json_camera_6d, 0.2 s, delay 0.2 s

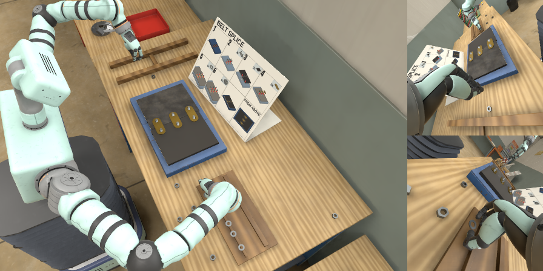R 10 211 1100, 0 55 83, -45 -74 49, 19, tips 13 17 90, 14 60 90, 6 36 62. L -278 -314 1269, -2 55 83, -78 -53 34, 0, tips 11 -40 102, 18 -37 104, 3 -41 105. Base. Camera 1887, 0 -55 -83
{"right": {"position": [0.010, 0.211, 1.100], "rotation": [-0.893, 0.375, -0.250, -0.450, -0.743, 0.495], "gripper": 0.019, "thumb": [0.013, 0.017, 0.090], "index": [0.014, 0.060, 0.090], "middle": [0.006, 0.036, 0.062]}, "left": {"position": [-0.278, -0.314, 1.269], "rotation": [-0.627, 0.644, -0.439, -0.779, -0.530, 0.336], "gripper": 0.000, "thumb": [0.011, -0.040, 0.102], "index": [0.018, -0.037, 0.104], "middle": [0.003, -0.041, 0.105]}, "base": [0.000, 0.000, 0.000]}

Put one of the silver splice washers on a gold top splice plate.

{"right": {"position": [0.010, 0.213, 1.103], "rotation": [-0.892, 0.374, -0.253, -0.452, -0.742, 0.495], "gripper": 0.012, "thumb": [0.014, 0.022, 0.090], "index": [0.014, 0.057, 0.091], "middle": [0.006, 0.036, 0.062]}, "left": {"position": [-0.278, -0.314, 1.270], "rotation": [-0.627, 0.644, -0.439, -0.779, -0.529, 0.336], "gripper": 0.000, "thumb": [0.014, -0.047, 0.099], "index": [0.017, -0.033, 0.102], "middle": [0.004, -0.037, 0.103]}, "base": [0.000, 0.000, 0.000]}
